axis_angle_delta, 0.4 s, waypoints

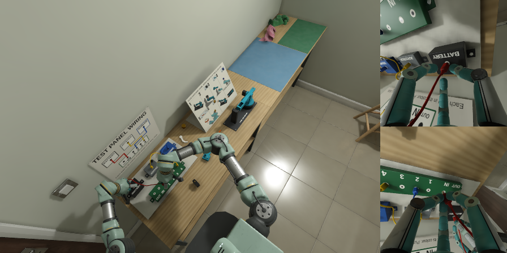R 525 -76 954, 5 25 -97, 19 95 26, 9, tips 0 -8 147, 13 7 148, -12 6 149. L 687 63 917, 9 -34 -93, -24 90 -35, 28, tips 0 22 147, 19 -11 147, -19 -11 147. Base. Camera 122 7 2069, 40 -35 -85, -76 -64 -10

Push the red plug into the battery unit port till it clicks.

right position: 0.0 0.0 0.0; gripper: 0.0; index: -0.4 -0.1 -0.2; middle: 0.5 -0.1 -0.2
left position: 0.0 -0.1 0.0; rotation: 0.07 0.09 0.99 0.5; gripper: 1.9; thumb: 0.0 0.1 0.0; index: -0.9 0.5 0.0; middle: 0.8 0.5 0.1
base: 0.0 0.0 0.0
